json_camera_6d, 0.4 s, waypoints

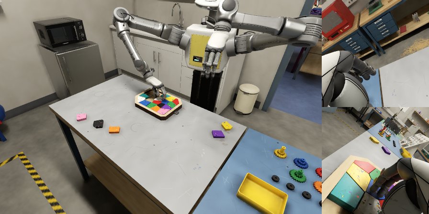R -8 -67 1213, 13 90 42, 73 20 -66, 50, tips 13 17 134, 26 83 135, 7 84 135, -11 46 64. L 201 -162 749, 0 81 58, 42 -53 74, 104, tips 9 10 133, 25 -112 135, 7 -113 135, -11 -113 131. Base. Camera 1543, 0 -81 -58
{"right": {"position": [-0.008, -0.067, 1.213], "rotation": [0.676, -0.386, 0.627, 0.726, 0.205, -0.657], "gripper": 0.050, "thumb": [0.013, 0.017, 0.134], "index": [0.026, 0.083, 0.135], "middle": [0.007, 0.084, 0.135], "ring": [-0.011, 0.046, 0.064]}, "left": {"position": [0.201, -0.162, 0.749], "rotation": [-0.907, -0.244, 0.344, 0.422, -0.529, 0.736], "gripper": 0.104, "thumb": [0.009, 0.010, 0.133], "index": [0.025, -0.112, 0.135], "middle": [0.007, -0.113, 0.135], "ring": [-0.011, -0.113, 0.131]}, "base": [0.000, 0.000, 0.000]}

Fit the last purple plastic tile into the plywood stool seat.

{"right": {"position": [-0.009, -0.076, 1.180], "rotation": [0.784, -0.345, 0.517, 0.613, 0.290, -0.735], "gripper": 0.049, "thumb": [0.013, 0.018, 0.134], "index": [0.026, 0.083, 0.136], "middle": [0.007, 0.083, 0.135], "ring": [-0.011, 0.043, 0.071]}, "left": {"position": [0.201, -0.163, 0.750], "rotation": [-0.907, -0.244, 0.344, 0.422, -0.529, 0.736], "gripper": 0.104, "thumb": [0.009, 0.010, 0.133], "index": [0.025, -0.112, 0.135], "middle": [0.007, -0.113, 0.135], "ring": [-0.011, -0.113, 0.131]}, "base": [0.000, 0.000, 0.000]}
